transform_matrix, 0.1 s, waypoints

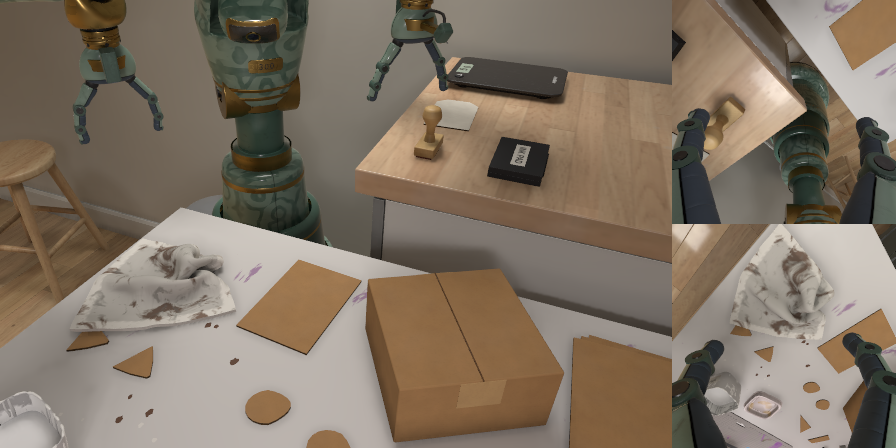R 336 -242 217, 0 0 -100, -10 99 0, 72, tips 0 -42 97, 0 40 98. L 403 97 246, 0 0 -100, 0 -100 0, 83, tips 0 50 96, 0 -49 97. Camera 972 -226 477, -77 31 -56, 37 93 1
right matrix: -0.995 -0.100 -0.004 0.336 -0.100 0.995 0.002 -0.242 0.004 0.003 -1.000 0.217; gripper: 0.072; thumb: 0.000 -0.042 0.097; index: 0.000 0.040 0.098
left matrix: 1.000 0.001 -0.002 0.403 0.001 -1.000 0.002 0.097 -0.002 -0.002 -1.000 0.246; gripper: 0.083; thumb: 0.000 0.050 0.096; index: 0.000 -0.049 0.097

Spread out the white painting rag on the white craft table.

right matrix: -0.929 -0.370 0.002 0.336 -0.370 0.929 -0.003 -0.216 0.000 -0.004 -1.000 0.169; gripper: 0.050; thumb: 0.000 -0.032 0.097; index: 0.000 0.027 0.097
left matrix: 1.000 0.000 -0.002 0.408 0.000 -1.000 0.001 0.155 -0.002 -0.001 -1.000 0.269
